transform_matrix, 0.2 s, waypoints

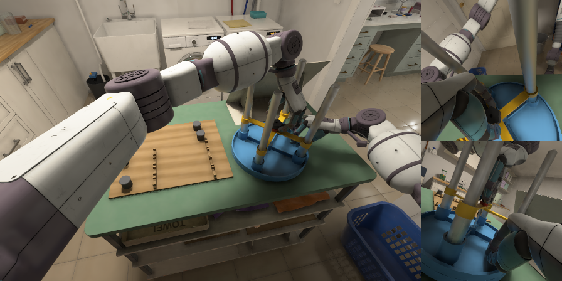R 796 -292 39, 3 47 -88, 39 81 44, 0, tips 20 56 151, 30 65 155, 6 62 152. L 757 -180 163, 11 21 -97, 56 79 23, 36, tips 21 -29 153, 30 -87 154, 6 -85 155. Base. Head 6 46. Camera 196 9 618, 70 7 -72, 10 -99 0
right matrix: -0.918 0.395 0.033 0.796 0.364 0.806 0.467 -0.292 0.158 0.440 -0.884 0.039; gripper: 0.000; thumb: 0.020 0.056 0.151; index: 0.030 0.065 0.155; middle: 0.006 0.062 0.152
left matrix: -0.819 0.564 0.106 0.757 0.573 0.793 0.207 -0.180 0.033 0.230 -0.973 0.163; gripper: 0.036; thumb: 0.021 -0.029 0.153; index: 0.030 -0.087 0.154; middle: 0.006 -0.085 0.155
base: 0.000 0.000 0.000
head: 0.101 0.799

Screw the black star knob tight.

right matrix: -0.916 0.400 0.025 0.796 0.365 0.808 0.463 -0.292 0.165 0.434 -0.886 0.027; thumb: 0.026 0.086 0.136; index: 0.029 0.040 0.142; middle: 0.007 0.053 0.148
left matrix: -0.824 0.555 0.111 0.761 0.565 0.794 0.223 -0.177 0.036 0.247 -0.968 0.161; gripper: 0.024; thumb: 0.021 -0.028 0.153; index: 0.030 -0.088 0.154; middle: 0.006 -0.086 0.155
base: 0.000 0.001 0.000
